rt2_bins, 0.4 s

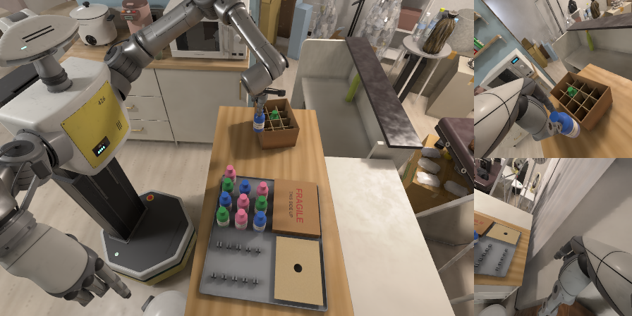R 474 -408 430, 0 0 -100, 98 -20 0, 71, tips 9 -10 133, 17 108 136, 6 47 81, -11 43 72. L 594 308 245, 0 -1 -100, 13 -99 1, 10, tips 15 -31 134, 16 -67 135, 7 -49 68, -11 -46 60. Base. Camera 737 -447 900, -19 59 -78, 95 30 0

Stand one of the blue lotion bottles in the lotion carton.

0 128 128 128 128 128 128 78 128 128 128 128 128 128 128 128 128 128 128 128 125 203 126 128 128 128 255 128 128 128 128 128 128 128 128 128 128 128 128 128 128 128
